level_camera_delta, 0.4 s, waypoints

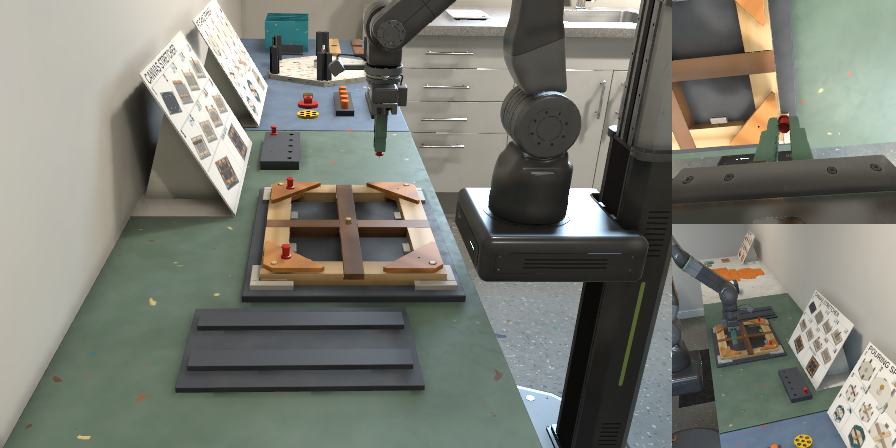R 92 432 1308, 0 100 1, -3 -1 100, 12. Base. Camera 1396, 1 42 91, 100 -2 0

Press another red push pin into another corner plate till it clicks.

R534519455499499500488 B500500500
